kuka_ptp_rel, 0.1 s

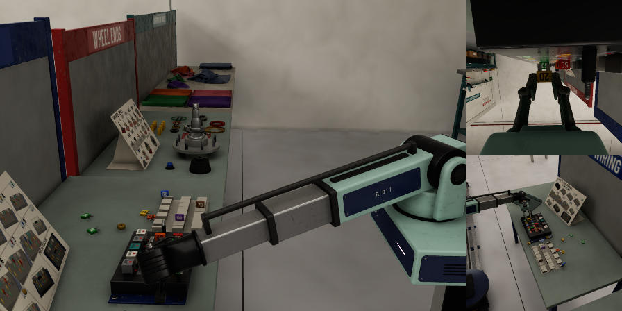R joints -20 77 136 139 -60 -102 -69, 722 36 938, -1 -91 -42, 100 -1 0, 28. Torso joints 710. Base. Camera 556 1092 1578, 0 -95 -32, -100 -1 2

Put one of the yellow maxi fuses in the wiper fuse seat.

PTP_REL {A1 -0.04, A2 -0.15, A3 0.1, A4 0.1, A5 -0.10, A6 0.11, A7 0.36}
GRIP(15.9)
